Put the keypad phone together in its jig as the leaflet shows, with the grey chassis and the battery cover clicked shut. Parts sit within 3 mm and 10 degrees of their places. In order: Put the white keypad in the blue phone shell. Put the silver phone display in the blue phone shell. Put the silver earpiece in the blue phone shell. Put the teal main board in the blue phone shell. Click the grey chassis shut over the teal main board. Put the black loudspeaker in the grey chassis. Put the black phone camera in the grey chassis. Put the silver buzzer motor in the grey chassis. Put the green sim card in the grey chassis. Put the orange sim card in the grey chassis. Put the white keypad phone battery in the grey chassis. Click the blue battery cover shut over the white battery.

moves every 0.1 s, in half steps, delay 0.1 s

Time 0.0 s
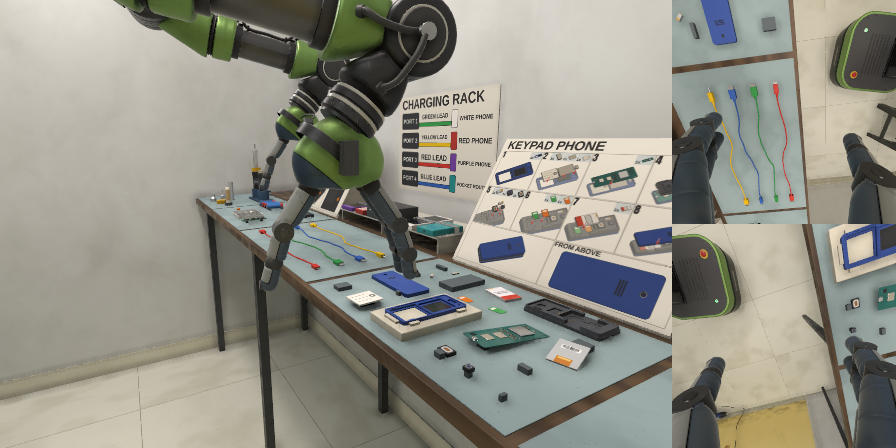C512 R501533353500600500597500525126t500425646i512574647m488574647e439447337 L481522466500600500403500475126t500575645i512426647m488426647e420436448

R496498499 L494496498
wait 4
R496496499
hold
hold
hold
Rt500501500i500499500m500499500
R496498499500504500500t500509500i500491500m500491500
R494500500500510500500t500512500i500488500m500488500
R494500500500518500500t500511500i500489500m500489500
R492502500500524500500t500510499i500490499m500490499
R491502502500532500500t500511500i500489500m500489500
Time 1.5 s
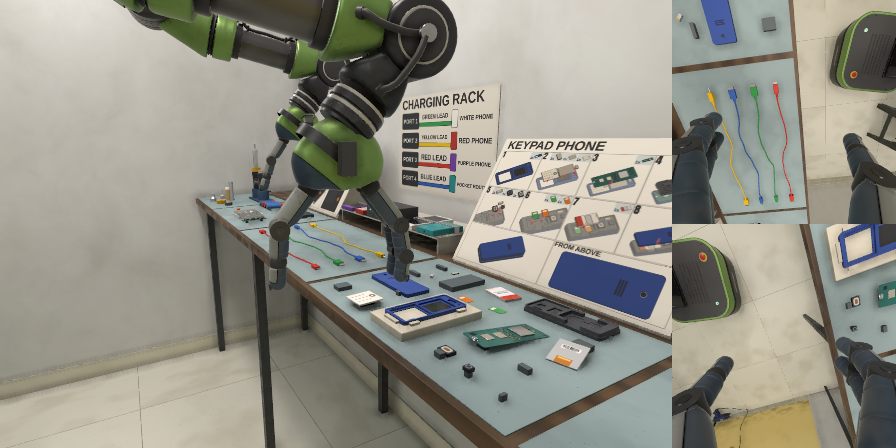C512 R500533353500600500598500520109t500436646i512562647m488562647e439447337 L481522466500600500403500475126t500575645i512426647m488426647e420436448

R489504503500538500500t500511500i500489500m500489500
R488504505501542498500t500512500i500488500m500488500
R486504504501542498500t500511498i500489497m500489497
R486506504500542500500t500511494i500489493m500489493
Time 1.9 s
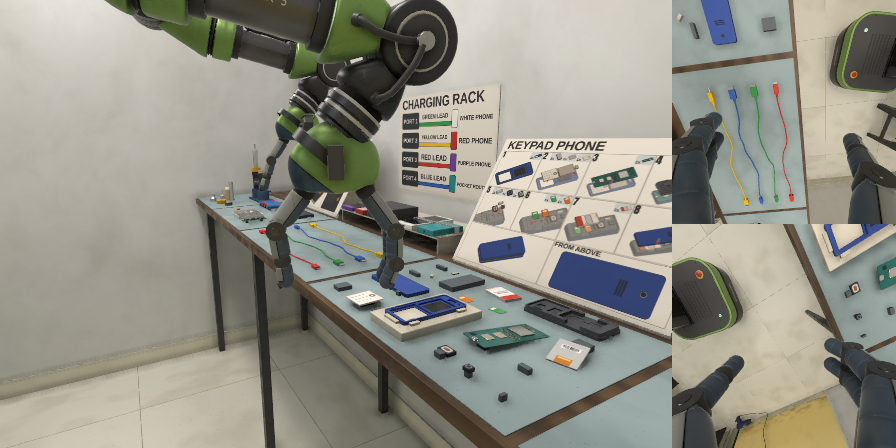C512 R499534353500600500600500500085t500448646i512550647m488550647e437448335 L481522466500600500403500475126t500575645i512426647m488426647e420436448

R486504504500542500500t500512488i500488487m500488487
R484506506500544500500t500510492i500494496m500494496
R483506508501544498500t500512497i500492499m500492499
R483508508502544499500t500504494i500497494m500497494
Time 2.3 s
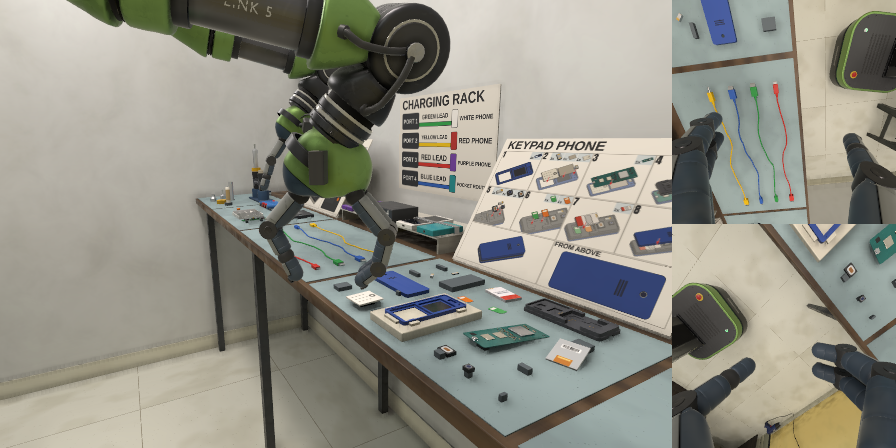C512 R497535354500600499597500476055t500463636i512535637m488535637e434452333 L481522466500600500403500475126t500575645i512426647m488426647e420436448

R481508507502542501500t500505498i500495497m500495497
R477506508502542501500t500512495i500490496m500490496
R476506510500542500500t500498499i500502500m500502500
R472508511500544500500t500504497i500496498m500496498
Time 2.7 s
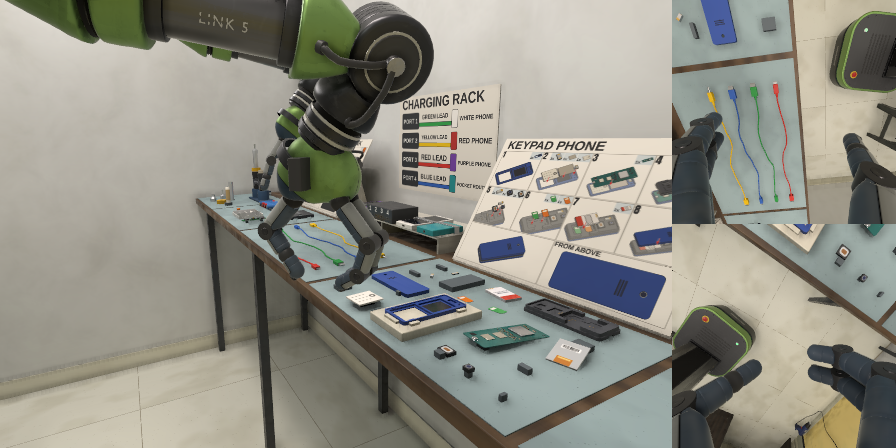C512 R495537356500600500588500453042t500471633i512530635m488530635e429456331 L481522466500600500403500475126t500575645i512426647m488426647e420436448

R469508512500544500500t500493497i500504496m500504496
R467510513500544500500t500495497i500503496m500503496
R463510514501542498500
R458510517501542498500
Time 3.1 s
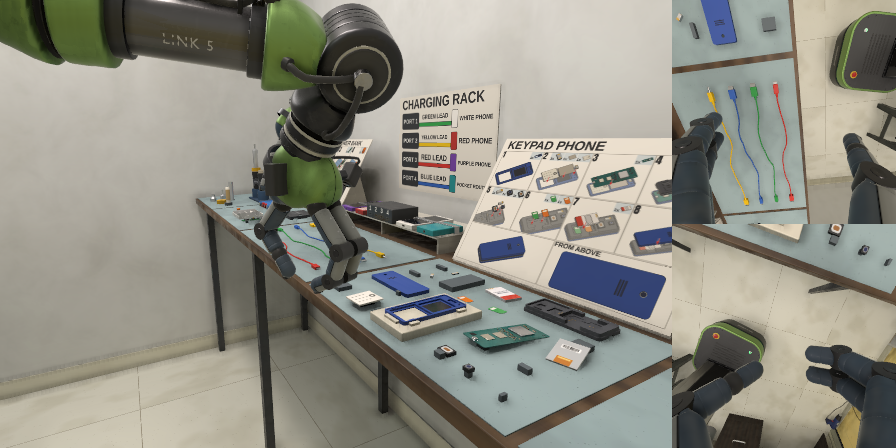C512 R490538358500600499574500432043t500470630i512530631m488530631e421461330 L481522466500600500403500475126t500575645i512426647m488426647e420436448

R451510519502544499500t500499500i500501500m500501500
R441510523502544501500
R434510527502542501500
R427510531500540500500
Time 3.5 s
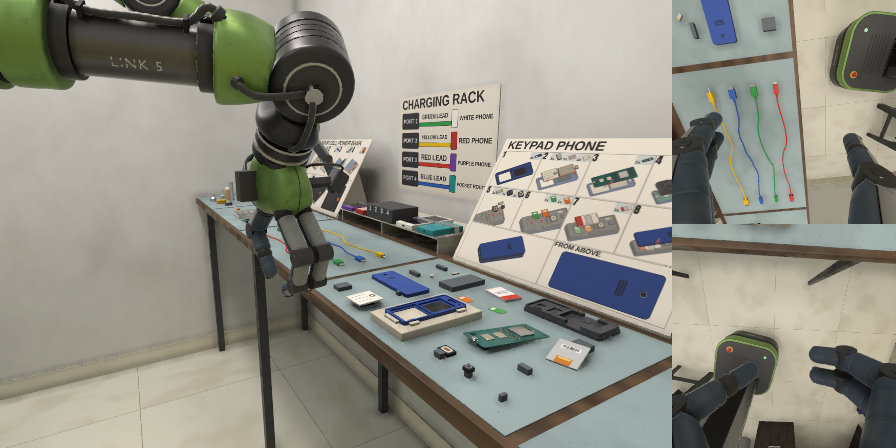C512 R483540361500600500555500416048t500467629i512532631m488532631e410467328 L481522466500600500403500475126t500575645i512426647m488426647e420435448

R422508532501536498500
R418508532501532498500
R416506532500530500500
R416504532500526500500
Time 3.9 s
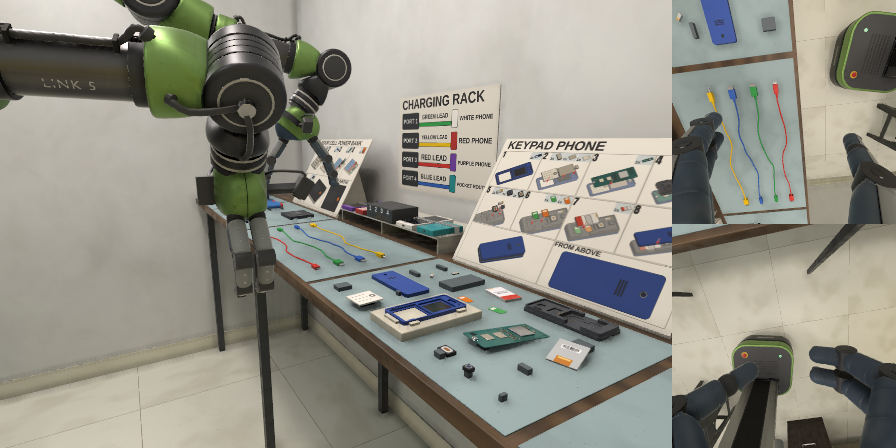C512 R471542366500600500535499406048t500467629i512532631m488532631e395471326 L481522466500600500403500475126t500575645i512426647m488426647e420435448

R416504530502524501500
R417504528502522501500
R417504528502520501500
R417502528500520500500
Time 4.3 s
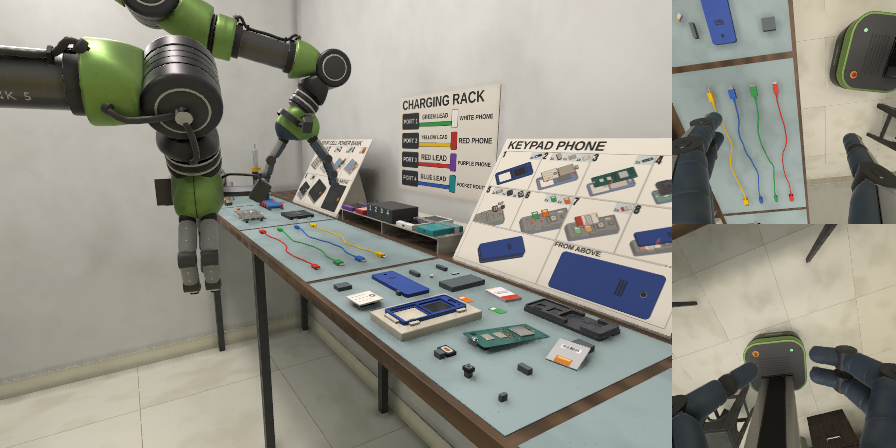C512 R457543372500600500521500402048t500467629i512532631m488532631e381473323 L481522466500600500403500475126t500575645i512426647m488426647e420435448

R417500528500518500500
R417500528500516500500
R417502528501516498500
R424502526502514499500
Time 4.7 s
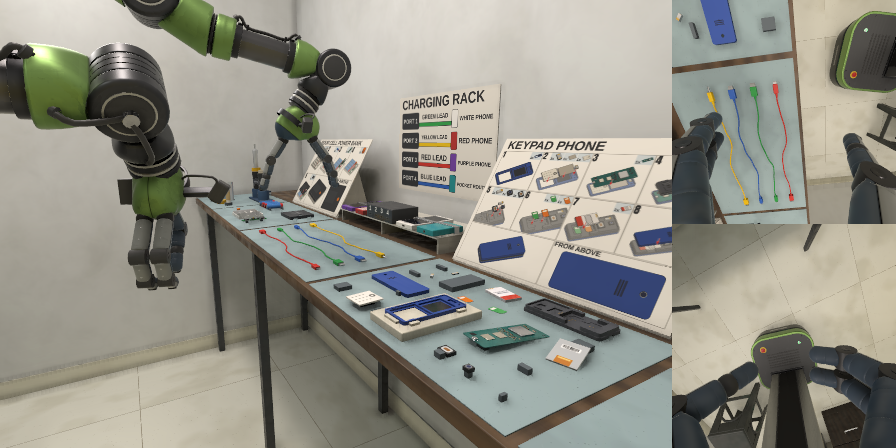C512 R446543376500600499512499401048t500467629i512532631m488532631e371474318 L481522466500600500403500475126t500575645i512426647m488426647e420435448

R433502522502512501500
R449500517502508501500
R463500514
R477500508
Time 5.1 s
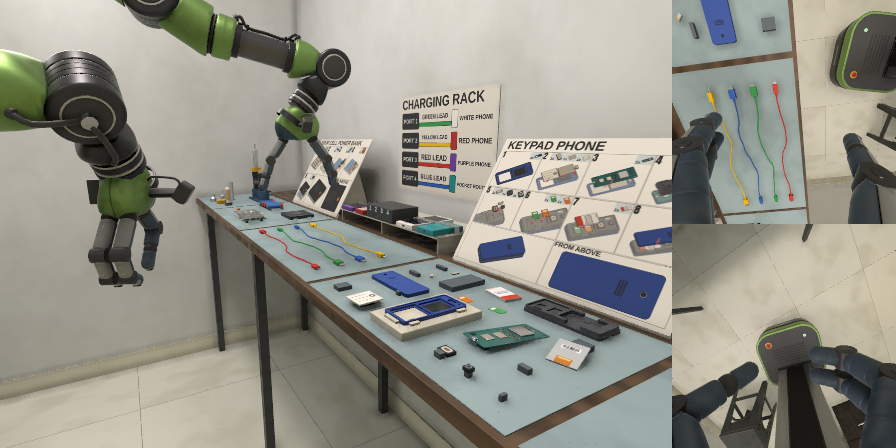C512 R433544381500600500503500400048t500467629i512532631m488532631e364473313 L481522466500600500403500475126t500575645i512426647m488426647e420435448

R489500503500502500500
hold
hold
hold
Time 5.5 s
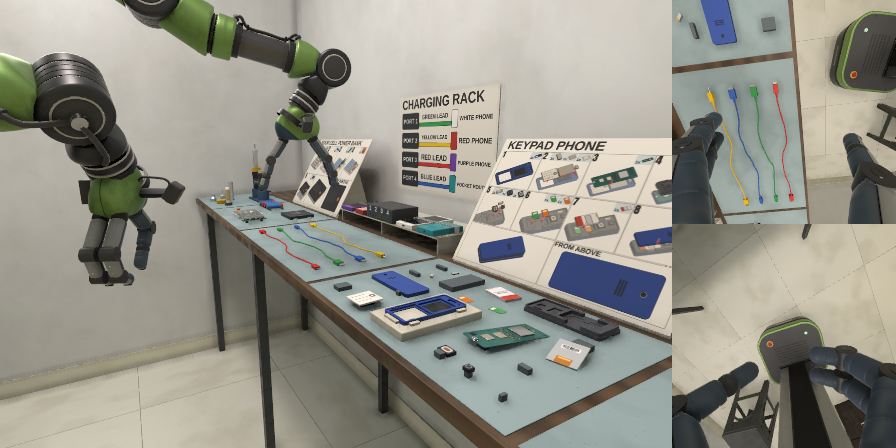C512 R430544382500600500502500400048t500467629i512532631m488532631e363473312 L481522466500600500403500475126t500575645i512426647m488426647e420435448

R498498499
hold
B502499501
B507496505
B514491511
B522486518
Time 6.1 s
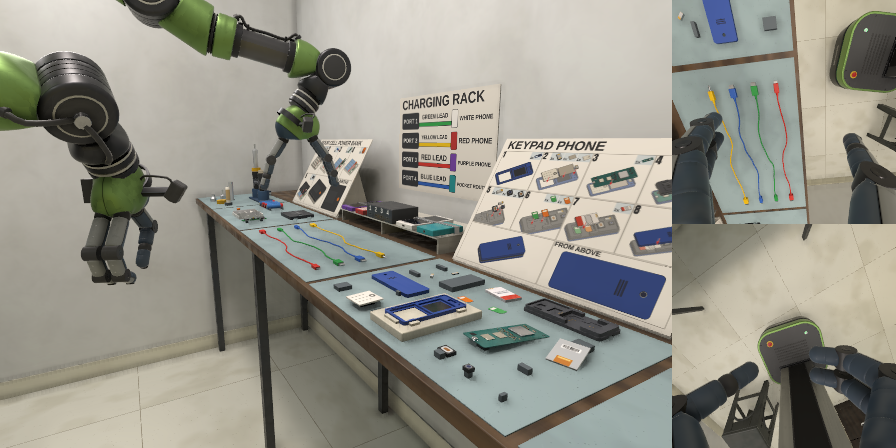C512 R431543382501600500503500400048t500467629i512532631m488532631e365473312 L482522467500600500403500474126t500575645i512426647m488426647e421435449

B529482523
B536478528
B542474533
B548471537
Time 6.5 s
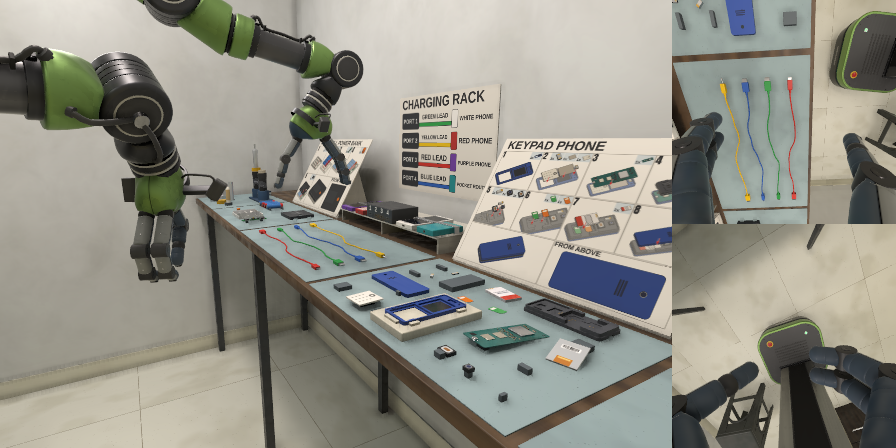C512 R445544384500600500510500401048t500467629i512532631m488532631e381473309 L489522472500600500405500467126t500575645i512426647m488426647e429434450

B552469540
B555468543
B557467545
B558466546
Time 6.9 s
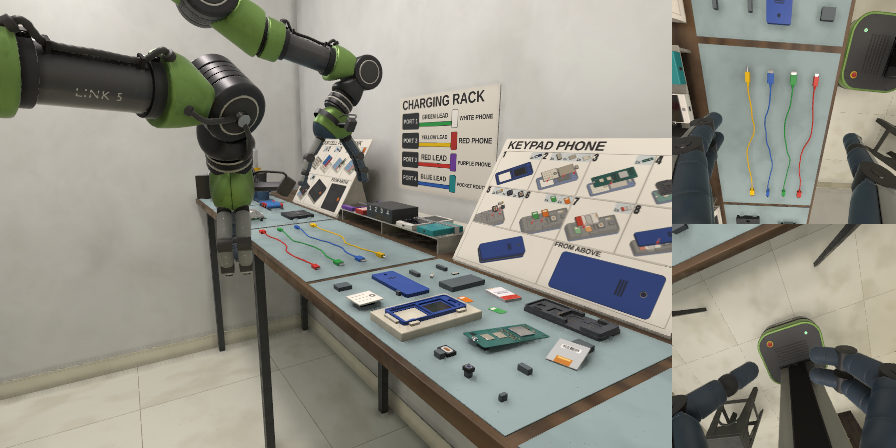C512 R468544390500600500522500402048t500467629i512532631m488532631e412473308 L501522483500600500410500456126t500575645i512426647m488426647e443435453

B558466545
B557467544
B555468543
B552469541
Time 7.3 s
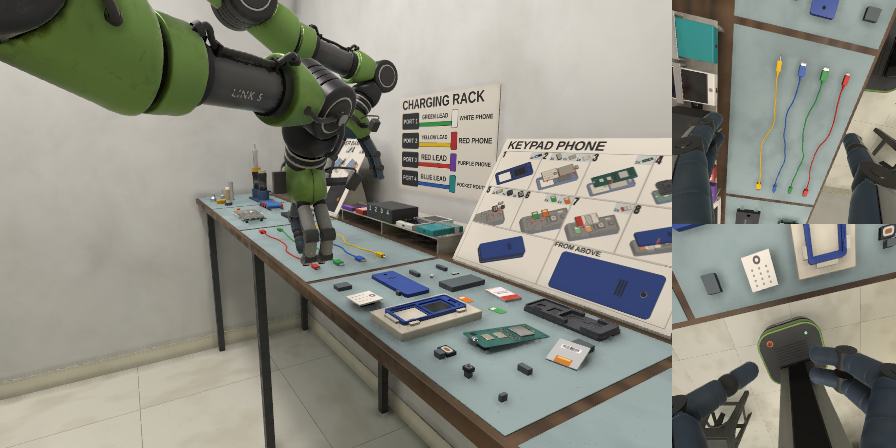C512 R492544399500600500535500406048t500467629i512532631m488532631e447473310 L512522496500600500417500445126t500575645i512426647m488426647e458435458

B547471537
B542475533
B536479528
B529482523
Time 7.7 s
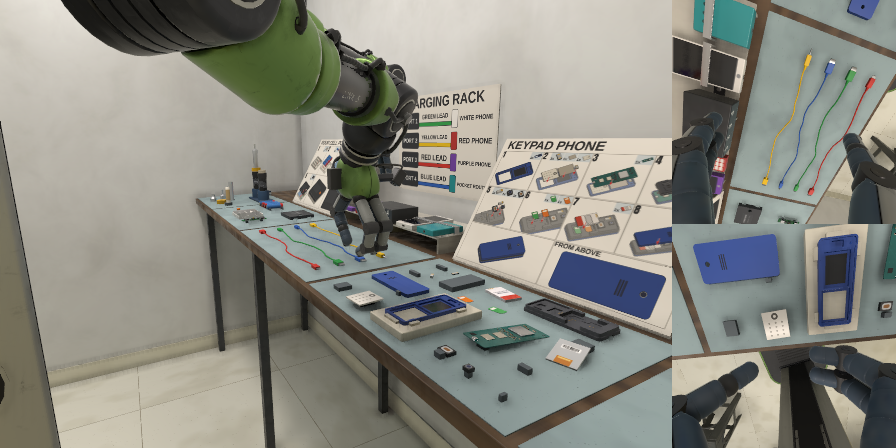C512 R509544409500600500545500410048t500467629i512532631m488532631e475473316 L520522507500600500423500436126t500575645i512426647m488426647e470435464

B522486518
B514491512
B507496505
hold
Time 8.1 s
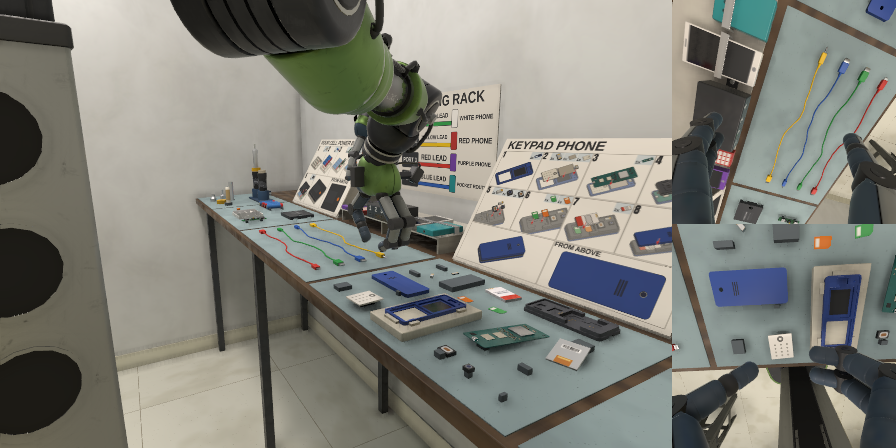C512 R517544414500600500549500413048t500467629i512532631m488532631e489473320 L522522512500600500426500433126t500575645i512426647m488426647e476436468

hold
hold
hold
hold
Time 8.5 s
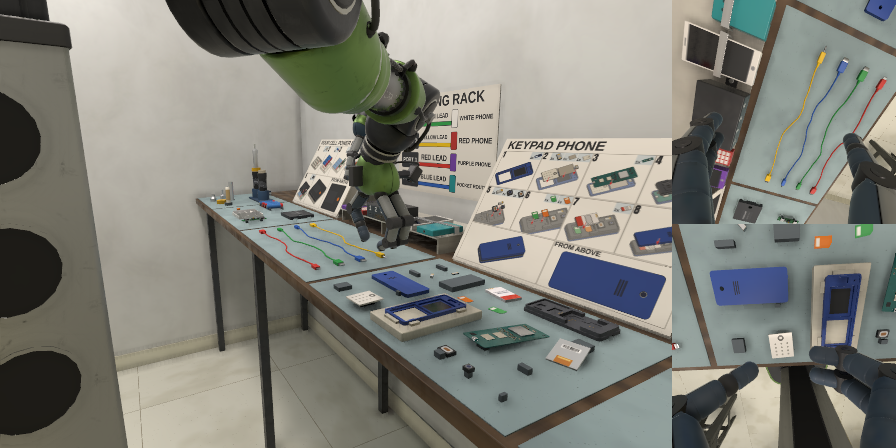C512 R516543413500600500549500413048t500467629i512532631m488532631e490473320 L521522512500600500426500433126t500575645i512426647m488426647e476435468

hold
hold
hold
hold
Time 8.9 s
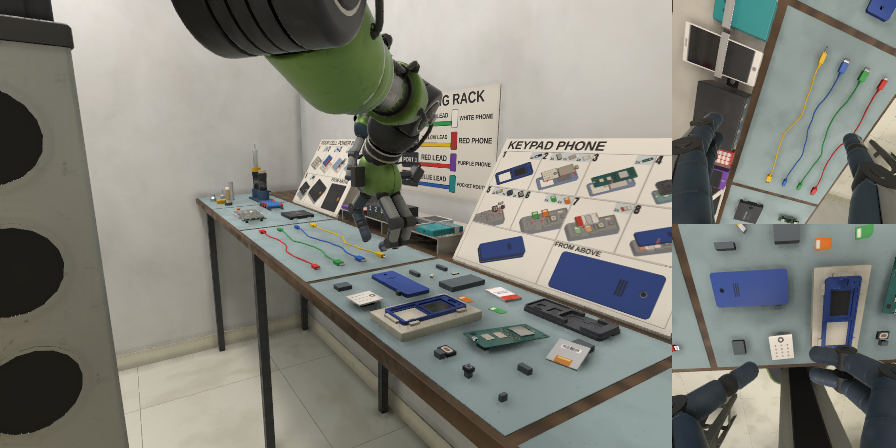C512 R517544414500600500549500413048t500467629i512532631m488532631e490473321 L522522512500600500426500433126t500575645i512426647m488426647e477435468

R496504499t500501500
R494508498t500506498i500496499m500496499
R492516498t500503500i500497500m500497500
R489522495t500505498i500496499m500496499
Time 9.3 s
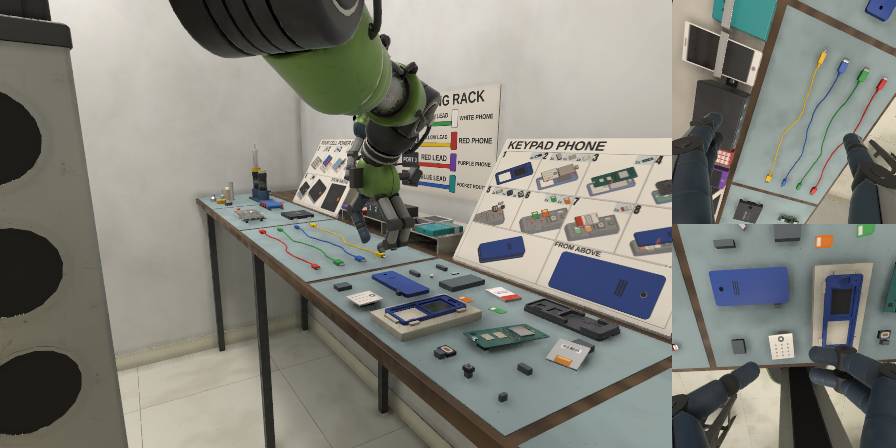C512 R516544414500600500549500413044t500469629i512531630m488531630e490473320 L522522512500600500426500433126t500575645i512426647m488426647e477435468

R485530494t500511496i500491498m500491498
R483536493500498500500t500502500i500498500m500498500
R483540493t500498502i500500501m500500501
R483542493
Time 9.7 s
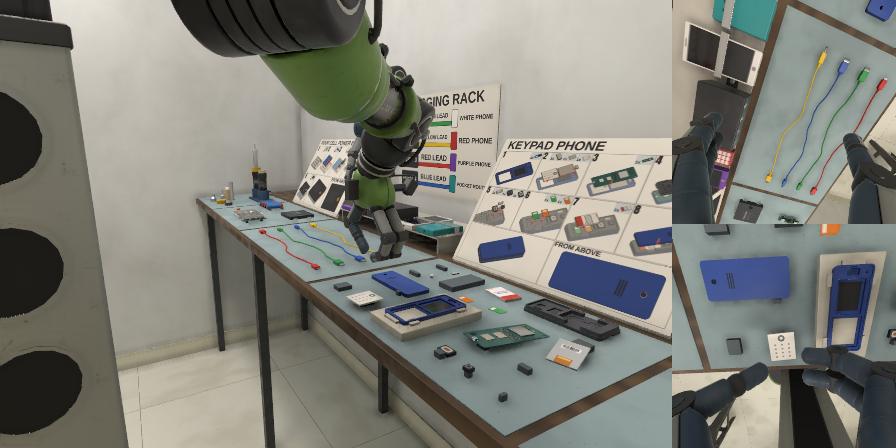C512 R514550413500600500549500413032t500476627i512525629m488525629e490473320 L522522512500600500426500433126t500575645i512426647m488426647e477435468

R485544496i500502501m500502501
R487544496
R488544497
R491544495
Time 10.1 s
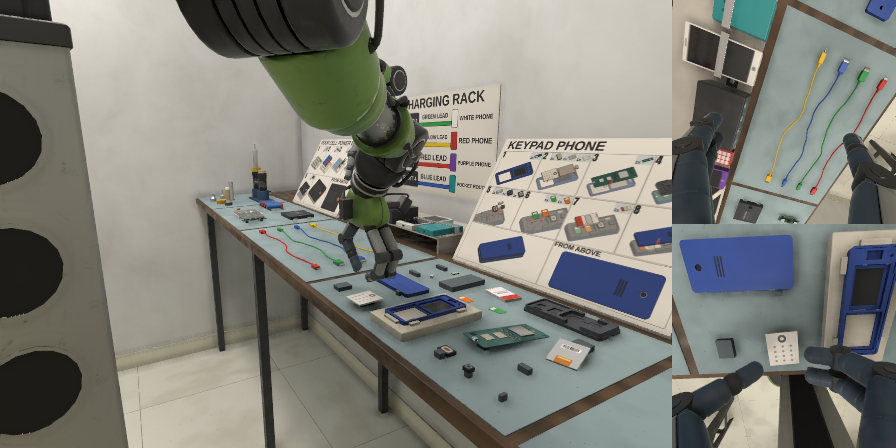C512 R512557412500600499549499413039t500471629i512527631m488527631e491473321 L522522512500600500426500433126t500575645i512426647m488426647e477435468

R493540496
R495534496
R496526499
R498520499
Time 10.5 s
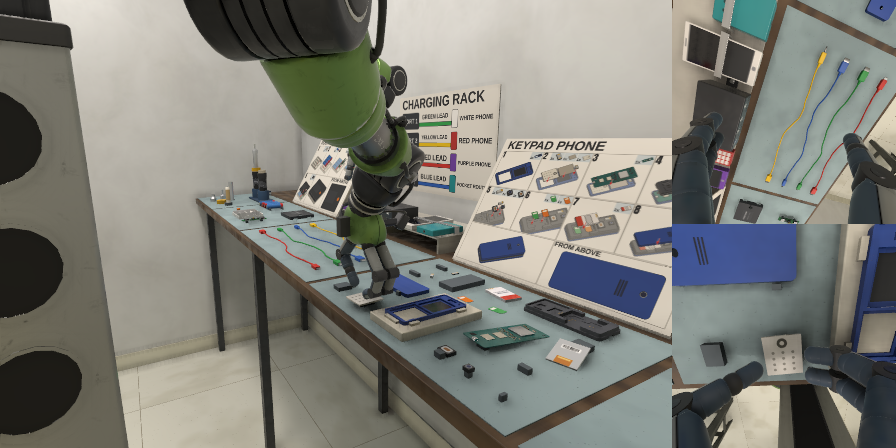C512 R511564412500600500549500413039t500471629i512527631m488527631e492473322 L522522512500600500426500433126t500575645i512426647m488426647e477435468

hold
hold
R499502498
hold
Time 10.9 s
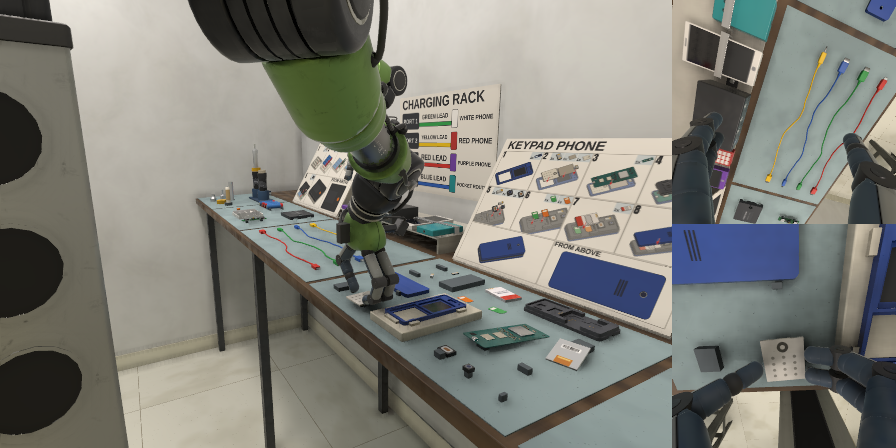C512 R511566412500600500549500413039t500471629i512527631m488527631e492473323 L522522512500600500426500433126t500575645i512426647m488426647e477435468

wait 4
R499498498
hold
hold
hold
Rt500505500i500495500m500495500
hold
Ri500495500m500495500
Rt500505500i500495500m500495500
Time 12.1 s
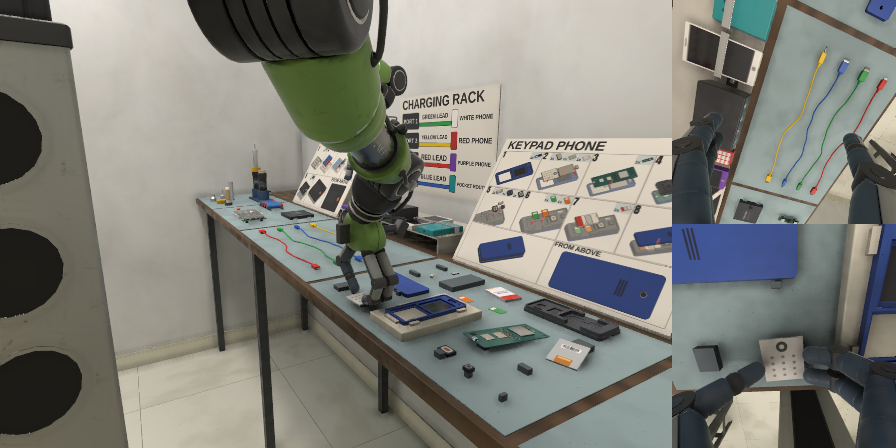C512 R510566412500600500549500413033t500474629i512525631m488525631e492473323 L522522512500600500426500433126t500575645i512426647m488426647e477435468

Rt500500501i500498500m500495500
Rt500502499i500499499m500499499
Rt500505498i500496499m500497499
Ri500496499m500498499
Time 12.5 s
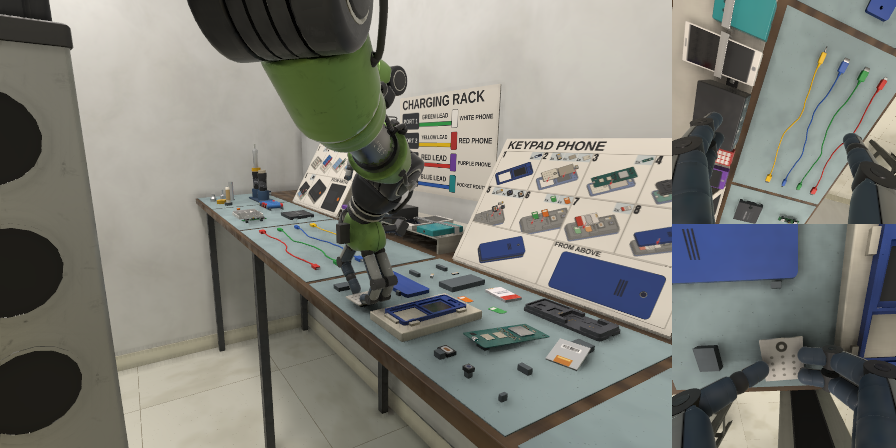C512 R510566412500600500549500413027t500477630i512521631m488520631e492473323 L522522512500600500426500433126t500575645i512426647m488426647e477435468

Rm500497499
Rt500501501i500498500m500498500
Rt500503502i500496501m500496501
Ri500496501m500496501
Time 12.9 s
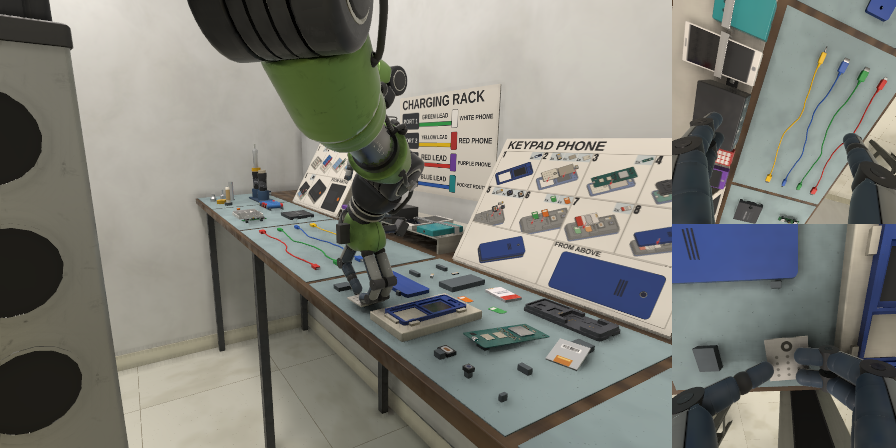C512 R510566412500600500549500413019t500482628i512518630m488518630e492473323 L522522512500600500426500433126t500575645i512426647m488426647e477435468

Rt500504501i500496501m500496501
R499500498t500500501i500501500m500501500
R499498498t500487500i500512500m500511500
R500496500t500481500i500514500m500514500
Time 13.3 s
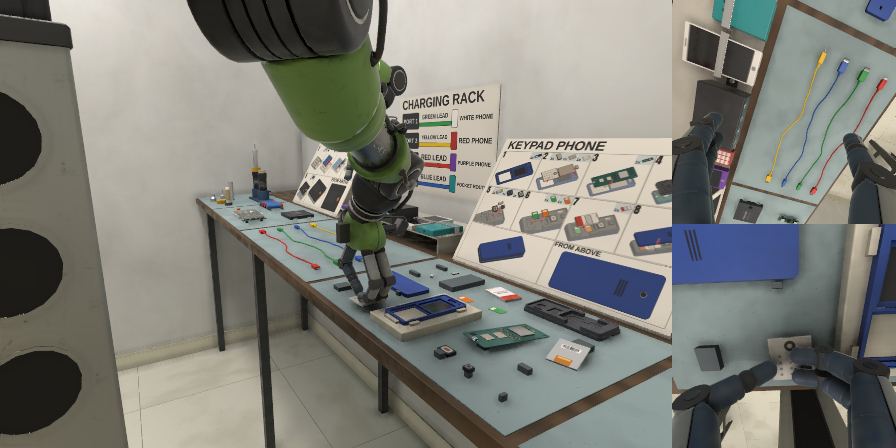C512 R510565412500600500549500413012t500485629i512514631m488514631e492473323 L522522512500600500426500433126t500575645i512426647m488426647e477435468

R500494500i500512500
Rt500494500
R501496498t500501500
R501498496
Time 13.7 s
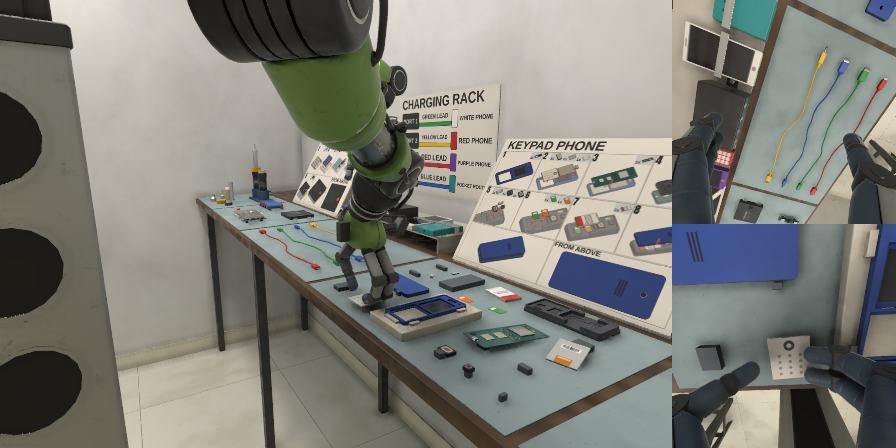C512 R511565412500600500549500413043t500467630i512528631m488527631e492473323 L522522512500600500426500433126t500575645i512426647m488426647e477435468

R504498495
R506500495
R506502495
hold
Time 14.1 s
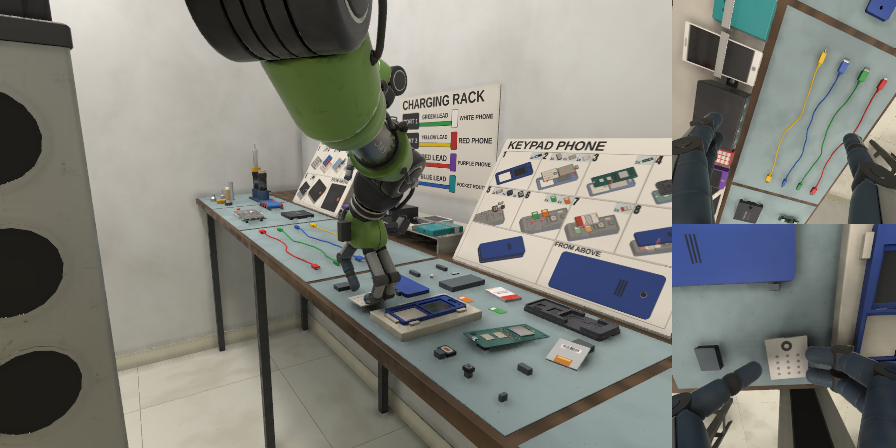C512 R511565412500600500549500413041t500470630i512528631m488528631e492473323 L522522512500600500426500433126t500575645i512426647m488426647e477435468

R501504496
R501504496
R501504498
R501504498
